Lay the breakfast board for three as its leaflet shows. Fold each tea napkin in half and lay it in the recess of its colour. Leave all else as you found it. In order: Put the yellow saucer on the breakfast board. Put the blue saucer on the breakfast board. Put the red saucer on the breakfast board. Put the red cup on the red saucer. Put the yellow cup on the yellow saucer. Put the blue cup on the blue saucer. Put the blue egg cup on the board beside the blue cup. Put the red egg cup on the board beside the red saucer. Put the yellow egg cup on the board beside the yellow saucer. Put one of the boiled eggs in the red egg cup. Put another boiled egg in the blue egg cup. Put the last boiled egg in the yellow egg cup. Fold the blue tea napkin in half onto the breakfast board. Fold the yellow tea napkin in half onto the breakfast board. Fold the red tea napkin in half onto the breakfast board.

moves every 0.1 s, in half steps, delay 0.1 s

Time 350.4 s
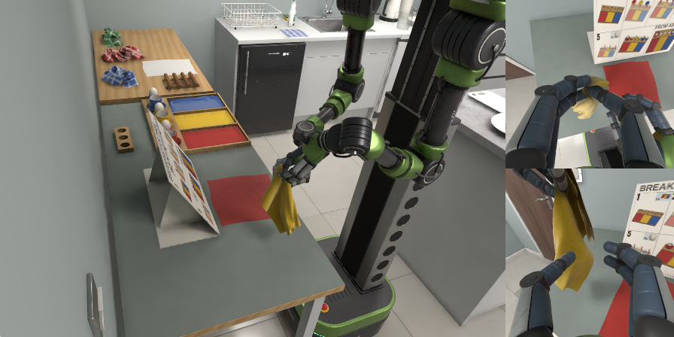C537 R536672465438517423422500563040t500471646i512528647m488528647e608645586 L531651444436577495493500600000t500504641i512494644m488492645e636649463

R474488470t500505499i500497499m500496499
R471488467t500501500i500498500m500499500
R471492467
R473494468
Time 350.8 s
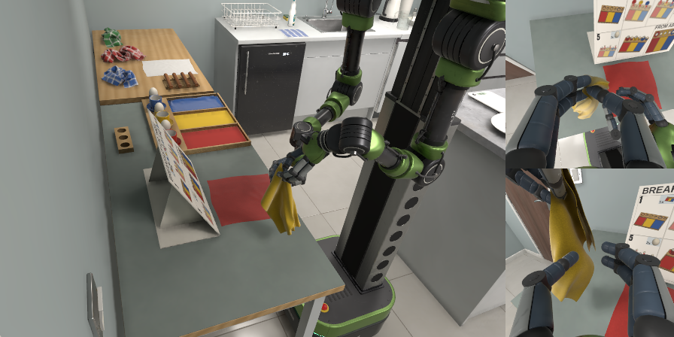C537 R532671459438517423422500563032t500475645i512525646m488524646e604647580 L531651444436577495493500600000t500504641i512494644m488492645e636649463

R474498470
R477500471
R478500475
R482502477
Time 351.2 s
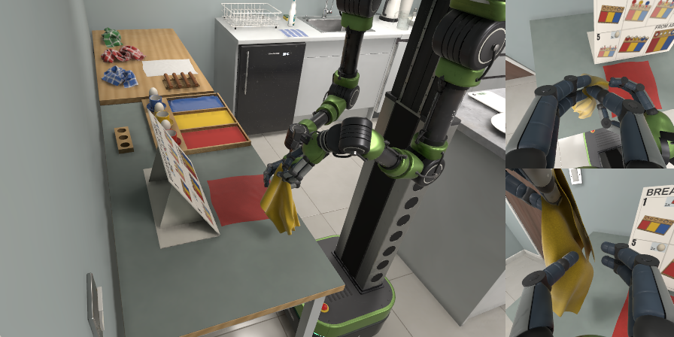C537 R527670454438517423422500563032t500475645i512524646m488525646e600648575 L531651444436577495493500600000t500504641i512494644m488492645e636649463

R484500483
R490502487
R494500492
hold
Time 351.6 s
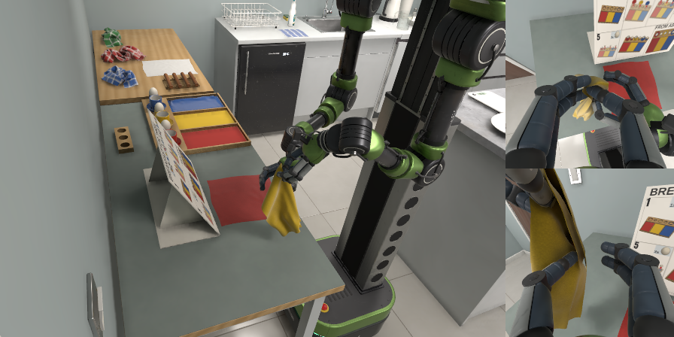C537 R524671451438517423422500563032t500475645i512524646m488525646e598649572 L531651444436577495493500600000t500504641i512494644m488492645e636649463

hold
hold
hold
hold
